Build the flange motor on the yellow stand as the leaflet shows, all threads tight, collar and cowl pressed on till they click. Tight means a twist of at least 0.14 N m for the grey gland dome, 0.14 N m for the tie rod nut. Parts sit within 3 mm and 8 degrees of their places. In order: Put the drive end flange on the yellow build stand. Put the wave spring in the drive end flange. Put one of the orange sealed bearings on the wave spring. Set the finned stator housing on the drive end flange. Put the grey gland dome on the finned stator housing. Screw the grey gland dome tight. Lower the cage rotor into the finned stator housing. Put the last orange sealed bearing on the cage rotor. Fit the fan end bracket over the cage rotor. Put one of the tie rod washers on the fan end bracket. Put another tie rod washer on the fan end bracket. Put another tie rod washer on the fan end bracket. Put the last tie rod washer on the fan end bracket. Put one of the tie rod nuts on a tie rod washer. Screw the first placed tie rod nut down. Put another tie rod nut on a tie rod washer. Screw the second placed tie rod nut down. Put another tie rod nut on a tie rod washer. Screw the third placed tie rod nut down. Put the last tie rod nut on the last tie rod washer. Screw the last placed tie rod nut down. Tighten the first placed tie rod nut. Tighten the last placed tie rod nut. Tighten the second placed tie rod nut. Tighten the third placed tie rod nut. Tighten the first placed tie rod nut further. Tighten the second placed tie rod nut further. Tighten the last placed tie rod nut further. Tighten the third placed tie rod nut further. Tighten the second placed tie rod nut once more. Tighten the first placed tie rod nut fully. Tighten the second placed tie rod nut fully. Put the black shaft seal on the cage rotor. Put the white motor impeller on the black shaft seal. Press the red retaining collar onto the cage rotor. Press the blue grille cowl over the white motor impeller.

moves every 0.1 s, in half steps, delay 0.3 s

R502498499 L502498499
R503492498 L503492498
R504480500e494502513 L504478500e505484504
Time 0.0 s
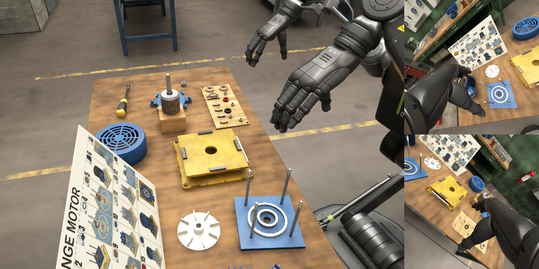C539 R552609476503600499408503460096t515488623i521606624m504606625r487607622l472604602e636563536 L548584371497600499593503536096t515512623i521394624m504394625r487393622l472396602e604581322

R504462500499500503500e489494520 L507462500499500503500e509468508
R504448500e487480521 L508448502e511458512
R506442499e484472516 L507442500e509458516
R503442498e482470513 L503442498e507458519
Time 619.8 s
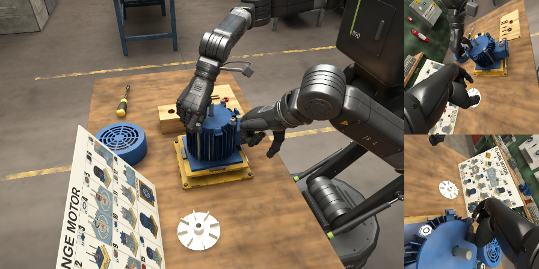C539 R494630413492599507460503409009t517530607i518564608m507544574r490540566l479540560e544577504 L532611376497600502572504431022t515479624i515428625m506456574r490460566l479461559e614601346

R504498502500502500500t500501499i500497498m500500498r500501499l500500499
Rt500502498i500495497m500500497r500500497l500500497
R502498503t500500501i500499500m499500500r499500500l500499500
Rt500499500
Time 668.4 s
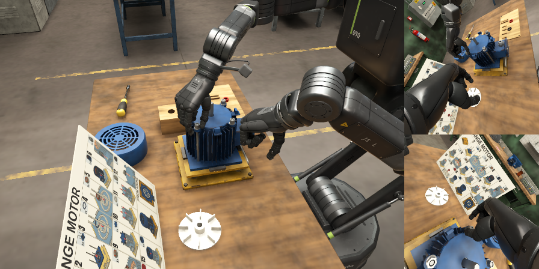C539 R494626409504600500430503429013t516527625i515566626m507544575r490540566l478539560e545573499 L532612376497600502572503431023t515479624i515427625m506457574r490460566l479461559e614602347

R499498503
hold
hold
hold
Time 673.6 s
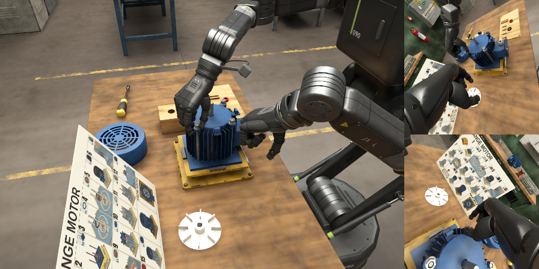C539 R494626409504600500430503429013t517527625i515566626m507544575r490540566l478539560e545573498 L532612376497600502572503431023t515479624i515427625m506457574r490460566l479461559e614602347

hold
hold
hold
hold
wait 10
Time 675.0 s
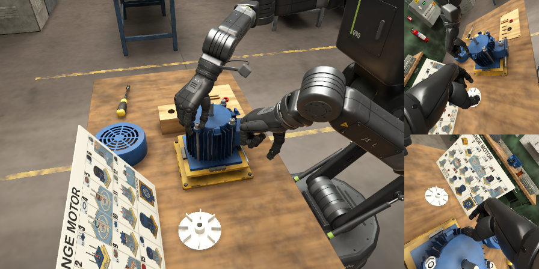C539 R494626409504600500430503429013t517527625i515566626m507544575r490540566l478539560e545573498 L532612376497600502572503431023t515479624i515427625m506457574r490460566l479461559e614602347

hold
hold
hold
hold
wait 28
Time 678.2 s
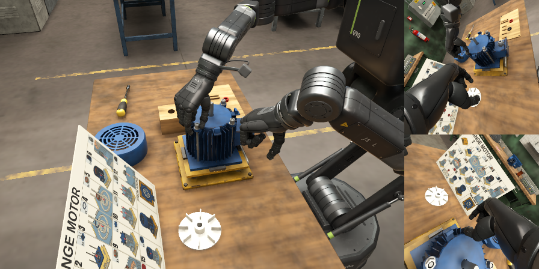C539 R494626409504600500430503429013t517527625i515566626m507544575r490540566l478539560e545573498 L532612376497600502572503431023t515479624i515427625m506457574r490460566l479461559e614602347

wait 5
R504496507
R508496509
R507496512
R506496510t499500500
R504496507
R502496503
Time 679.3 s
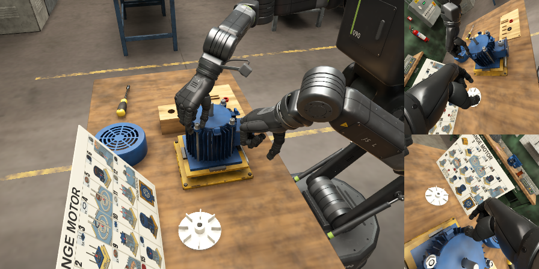C539 R494626410504600500430503429013t516527625i515566626m507544575r490540566l478539560e545573500 L532612376497600502572503431023t515479624i515427625m506457574r490460566l479461559e614602347

R498498501
R496498500
R496496498
R497496499
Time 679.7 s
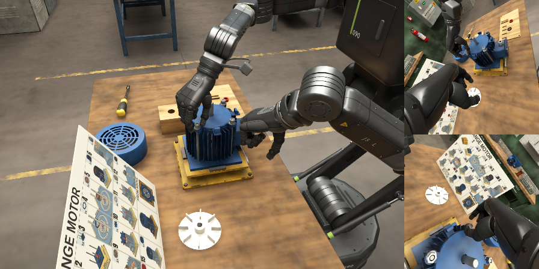C539 R495626411504600500430503429013t515527625i515566626m506544575r490540566l478539560e544573501 L532612376497600502572503431023t515479624i515427625m506457574r490460566l479461559e614602347

hold
R499498503
hold
hold
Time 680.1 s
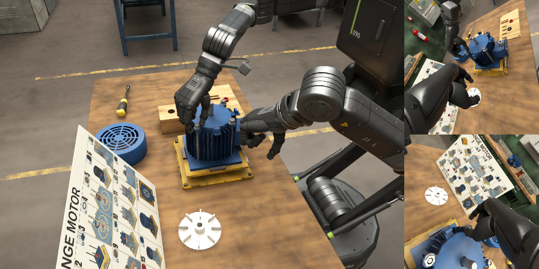C539 R494625410504600500430503429014t516526625i515566626m507544575r490540566l478539560e545573499 L532612376497600502572503431023t515479624i515427625m506457574r490460566l479461559e614602347

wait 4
R498500501
hold
R500502500
R498502501
R498500501
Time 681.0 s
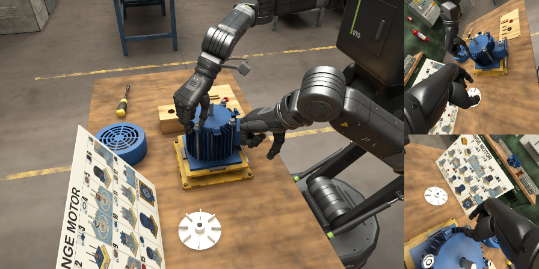C539 R493625410504600500430503429015t516525625i515566626m507544575r490540566l478539560e545573499 L532612376497600502572503431023t515479624i515427625m506457574r490460566l479461559e614602347

hold
hold
hold
hold
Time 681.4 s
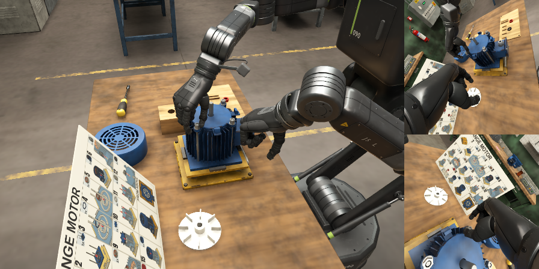C539 R493626410504600500430503429016t516524625i515566626m507544575r490540567l478539560e545574498 L532612376497600502572503431023t515479624i515427625m506457574r490460566l479461559e614602347

hold
hold
hold
hold
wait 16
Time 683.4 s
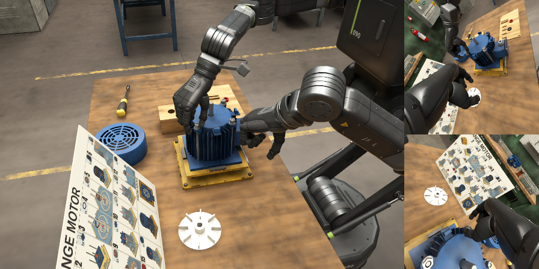C539 R493626410504600500430503429016t516524625i515566626m507544575r490540567l478539560e545574498 L532612376497600502572503431023t515479624i515427625m506457574r490460566l479461559e614602347

hold
hold
hold
hold
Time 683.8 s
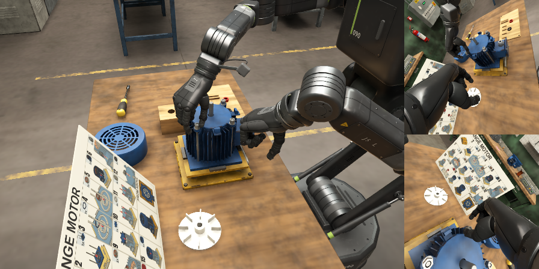C539 R493626410504600500430503429016t516524625i515566626m507544575r490540567l478539560e545574498 L532612376497600502572503431023t515479624i515427625m506457574r490460566l479461559e614602347

hold
hold
hold
hold
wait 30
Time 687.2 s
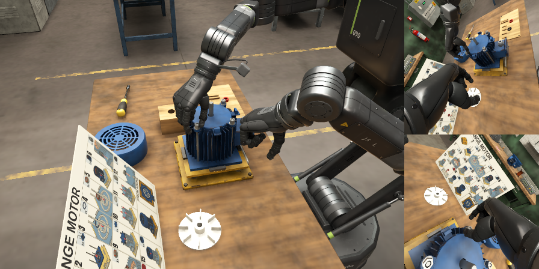C539 R493626410504600500430503429016t516524625i515566626m507544575r490540567l478539560e545574498 L532612376497600502572503431023t515479624i515427625m506457574r490460566l479461559e614602347

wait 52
R500498500
R499498498
R498500497
R496500498
Rt498505499
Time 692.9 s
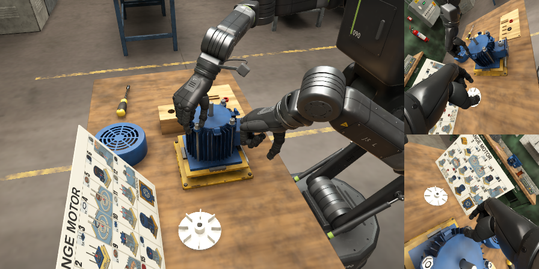C539 R493626409504600500430503429016t516523625i515566626m507544575r490540567l478539560e545574498 L532612376497600502572503431023t515479624i515427625m506457574r490460566l479461559e614602347

hold
hold
hold
hold
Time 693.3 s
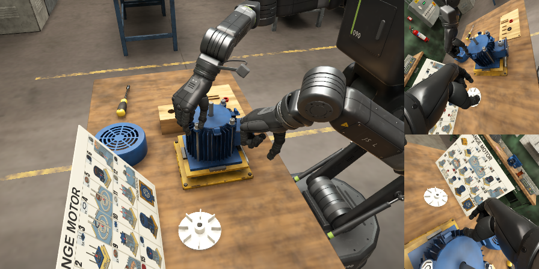C539 R493626408504600500430503429013t518526625i515566626m507544575r490540567l478539560e546574496 L532612376497600502572503431023t515479624i515427625m506457574r490460566l479461559e614602347

hold
Rt496499500
hold
hold
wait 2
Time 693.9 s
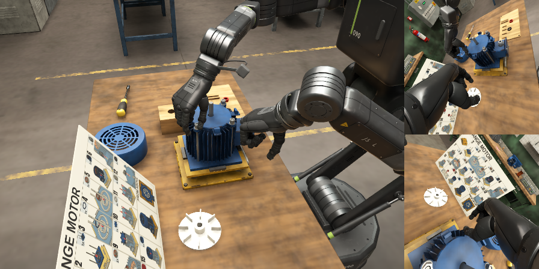C539 R492626408504600500430503429012t518528624i515566626m507544575r490540566l478539560e546574496 L532612376497600502572503431023t515479624i515427625m506457574r490460566l479461559e614602347

hold
hold
Rt495500500
Rt496500500
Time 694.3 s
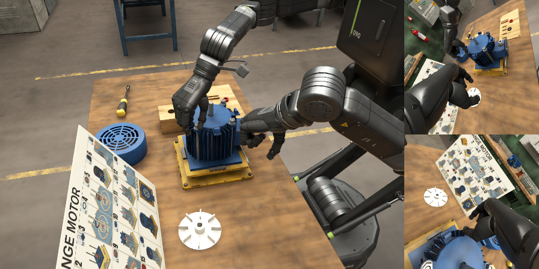C539 R492626408504600500430503429012t518528624i515566626m507544575r490540566l478539560e546574496 L532612376497600502572503431023t515479624i515427625m506457574r490460566l479461559e614602347

Rt495500500
hold
hold
hold
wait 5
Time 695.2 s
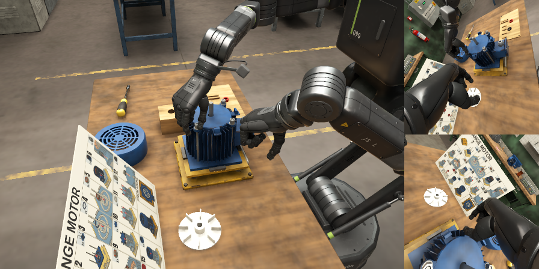C539 R493626408504600500430503429012t518528624i515566626m507544575r490540566l478539560e546574496 L532612376497600502572503431023t515479624i515427625m506457574r490460566l479461559e614602347

hold
hold
hold
Rt496499500
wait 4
R502486503
R504470500t495500500
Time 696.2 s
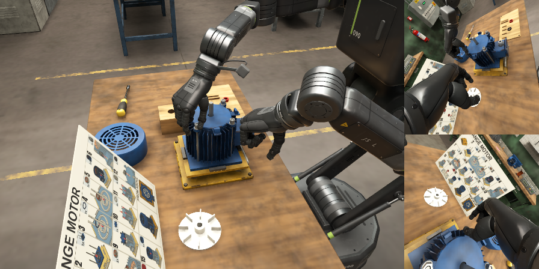C539 R492626408504600500430503429012t518527625i515566626m507544575r490540566l478539560e546574496 L532612376497600502572503431023t515479624i515427625m506457574r490460566l479461559e614602347

R503446498
R503434501t497500500
R505440501
R506456503t501500500
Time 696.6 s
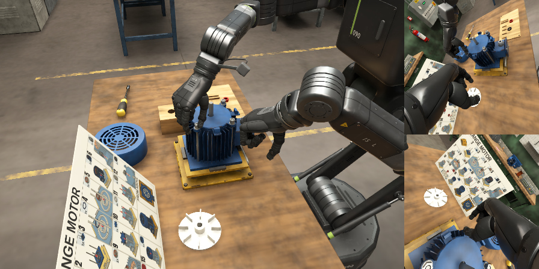C539 R493623408504600500430503429013t517527625i515566626m507544575r490540566l478539560e546573496 L532612376498600502572503431023t515479624i515427625m506457574r490460566l479461559e614602347

R504476502e501482495
hold
R502496503
hold
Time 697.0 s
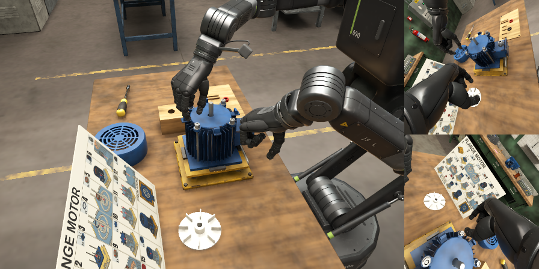C539 R493612408504600500430503429013t514527625i515566626m506544575r490540566l478539560e546566496 L532612376497600502572503431023t515479624i515427625m506457574r490460566l479461559e614602347

hold
L497496518508492493500t500499500
L492496535515484487500t500494499i500505499m500500499r500500499
R501498502 L485500557527472480500t500497500i500502500m500499500
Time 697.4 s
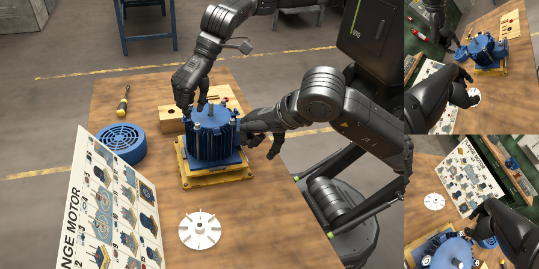C539 R493611408504600500430503429013t515527625i515566626m506544575r490540566l478539560e546566496 L532612376497600502572503431023t515479624i515427625m506457574r490460566l479461559e614602347

L479502572536464475500t500495500i500504500
L479500579544458472500i500503500m500500501
L480496578545458474500t500496500i500507500
L483496567542464481500t500496500i500504500
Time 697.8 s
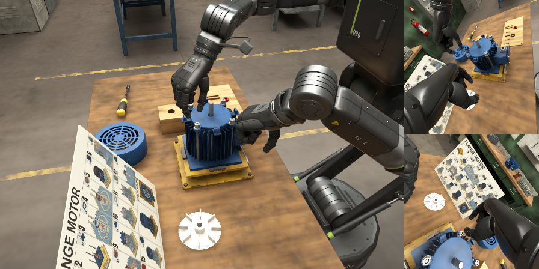C539 R493611408504600500430503429013t515527625i515566626m506544575r490540566l478539560e546566496 L530612382505599513579504439018t515476624i515430625m506457574r490460566l479461559e610603349

L487496558534472487500t500496500i500504500
L490498547527476491500t500496500i500504500
L490500543524478493500t500496500i500504500
L492502539524480493500t500496500i500504500
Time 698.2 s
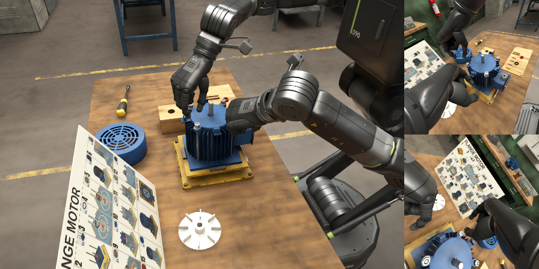C539 R493611408504600500430503429013t515527625i515566626m506544575r490540566l478539560e546566496 L525612399514587548594503467011t515471624i515435625m506457575r490460566l479461559e606611356

L494502538525480495500t500496500i500505500
L495506540524480498500t500496500
L496508537522482499500t500496500i501505500
L496518530517486497500t500496500i501505500
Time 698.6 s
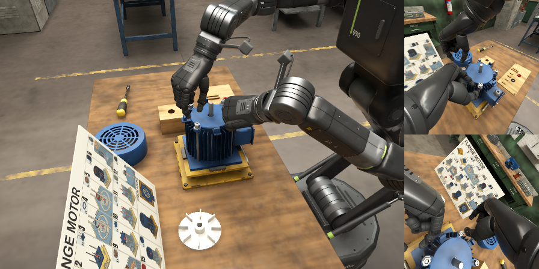C539 R493611408504600500430503429013t515527625i515566626m506544575r490540566l478539560e546566496 L523612408510576564598502483004t515467624i515439625m506457575r490460566l479461559e608616360

L496524521512490497500t500496500i501505500
L500518512t500496500i501505500
Lt500496500i500504500
Lt500496499i500505499m500500499
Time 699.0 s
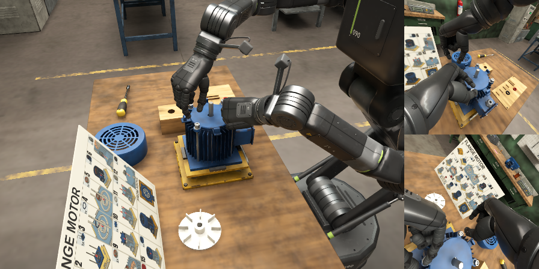C539 R493611408504600500430503429013t515527625i515566626m506544575r490540566l478539560e546566496 L521615414503566575600502495000t515462624i516445626m506457575r490460566l479461559e611622364

L501498502t500490496i501511496m500500497r500499498l500499498
Lt501485494i503516494r500500497l501500497
Lt501486495i502514495m500500497r500500497l501500497
Lt501493499i501503499m500500497r500500497l500500498
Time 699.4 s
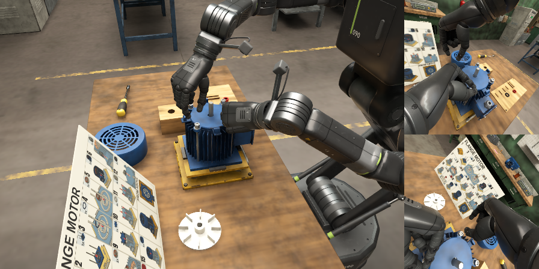C539 R493611408504600500430503429013t515527625i515566626m506544575r490540566l478539560e546566496 L521617415502564576600502496000t515460625i516448626m506457574r490460566l479461559e612623364

Lm500500498r500499499
Lt502486496i502511496l500499500
Lt502483494i502515494m500500497r500499498l500499498
Lt502486495i502514495
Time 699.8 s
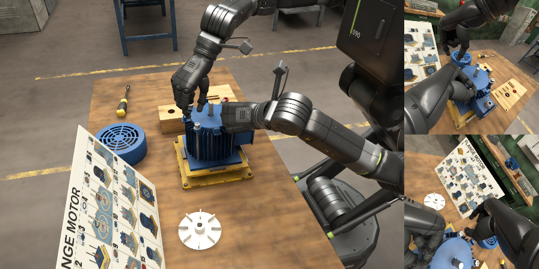C539 R493611408504600500430503429013t515527625i515566626m506544575r490540566l478539560e546566496 L521617415502565576600502496000t514460625i517449625m506456570r490460562l479461556e612623364

Lt502488496i502512496m500500497r500500497
Lm500499498r499499498l500499498
Lt502492498i501507498l500499499
Lt501498499i500501500m500500502r500500502l500500502
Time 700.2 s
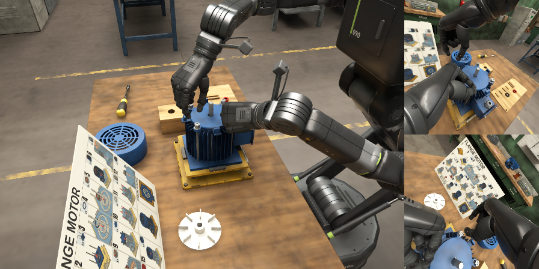C539 R493611408504600500430503429013t515527625i515566626m506544575r490540566l478539560e546566496 L521617415502565576600502496000t514458625i517449625m506456566r490459559l479460554e612623364

Li500500501m500501505r500501504l501502504
Lt502492497i501506498m500501506r500501505l501502504
Lt502483494i502515494m500500501r500500501l500500501
Lt502483494i503517494m500500497r500500497l500500498
L502502503m500500497r500500497
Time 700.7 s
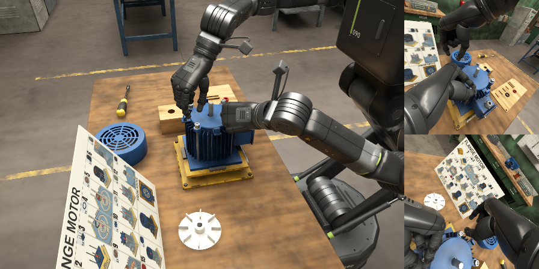C539 R493611408504600500430503429013t515527625i515566626m506544575r490540566l478539560e546566496 L521617415502565576600502496000t514459625i517448626m506457569r490459562l479460556e612623364

L500512504i503515494m500500497r500500497l501499498
L499518503t502487496i502513496m500500497r500499497l501499498
L499516503t503487496
L501512502t503488496i501512495m500499498l500499498
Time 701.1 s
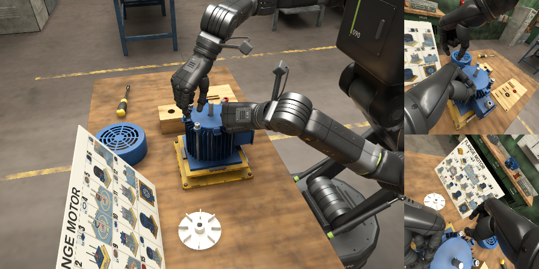C539 R493611408504600500430503429013t515527625i515566626m506544575r490540566l478539560e546566496 L521617415502565576600502496000t513458624i517449626m506457568r490459560l479461555e612623364

L501510502t502495498i501504499m500499501r500500501l499500500
L503508501t502494498i501504499m500500504r500501503l500501503
Lt504488496i501510496m500501503r500500502l501501502
Lt504492498i500508497m499500500r500499500l501500500
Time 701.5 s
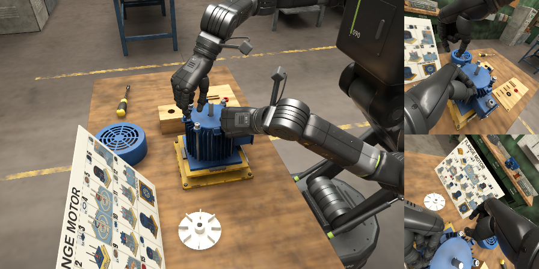C539 R493611408504600500430503429013t515527625i515566626m507544575r490540566l478539560e546566496 L521620415502564577600503496000t513457624i517451625m507456565r490458558l479459552e613624365

Li501508497m500500498
Lt506503502i499496501m501500500r499500500l501500500
Lm501501500
Lt506490496i501507497m500500499r500500499l500499500
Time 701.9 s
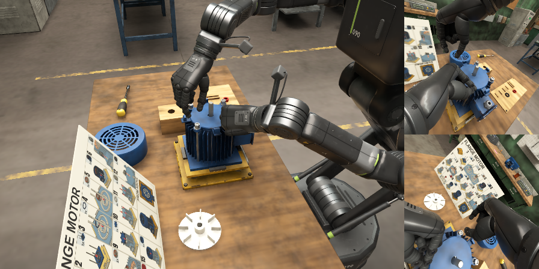C539 R493611408504600500430503429013t515527625i515566626m507544575r490540566l478539560e546566496 L521620417502564577600503495000t510452623i518457623m506455567r490458559l478460554e613625365

Lt506487495m500500497r500499498l500499498
Lt505488495i501511495r500499497
L502510492497498499500t504505502i497493502m500500499
Lt506492498i500505498r500500499
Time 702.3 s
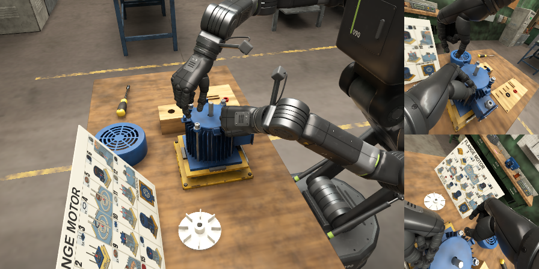C539 R493611408504600500430503429013t515527625i515566626m507544575r490540566l478539560e546566496 L521620416502564577600503495000t511452622i520457623m506456566r490458559l478459554e613625365

L493510488
Lt506490497i501507497m500500499l500500499
Lt505506502i498489504m501501500l501500500
Lm501502504r500501503l501501503
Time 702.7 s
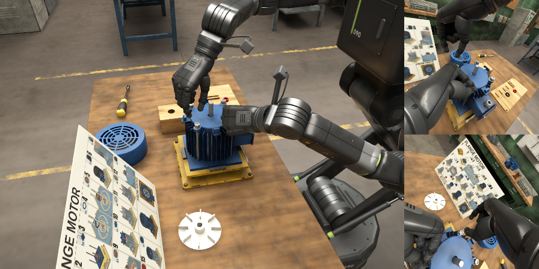C539 R493611408504600500430503429013t515527625i515566626m507544575r490540566l478539560e546566496 L521620417502563577600503495000t510451622i519460621m506455564r490458557l478459552e613625365

Lm501502507r500501505l501501505
Lt506490497i501510496m500501503r500500502l501500502
Lt506486495m500500498r499499498l500499498
Lt504487495i502514494m500500497l500499498
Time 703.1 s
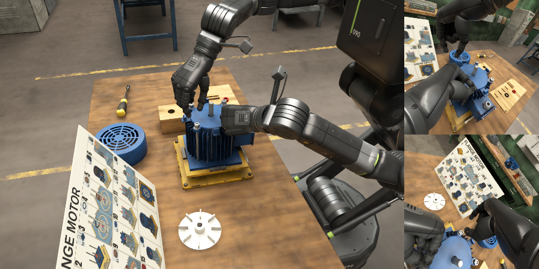C539 R493611408504600500430503429013t515527625i515566626m507544575r490540566l478539560e546566496 L521620417502563578600503495000t510454623i518453624m506456566r490459559l478460554e613625366

Lt506489496i501512494m500500497l500500498
Lt504508504i497490504m501501503r500501502l501501502
Lt505496499i499502499m501502503l501501501
Li500504498m501501501r500499500l501500500
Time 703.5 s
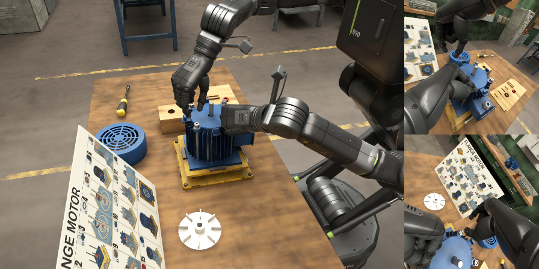C539 R493611408504600500430503429013t515527625i515566626m507544575r490540566l478539560e546566496 L521620418502564577600503495000t511447620i520461621m505455566r490458558l478459553e613625366

Lm501500498r500499498l501499498
Lr500499497
Lm501501498r500499497l500499498
Lm501501499l500499498
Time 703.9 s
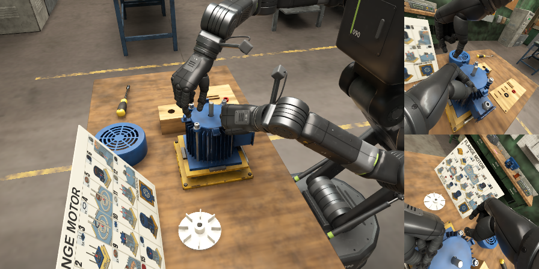C539 R493611408504600500430503429013t515527625i515566626m507544575r490540566l478539560e546566496 L521620418502563578600503495000t509448620i519461621m505454566r490458559l478459554e613625366

Lm501501499
Lm501502499
hold
hold
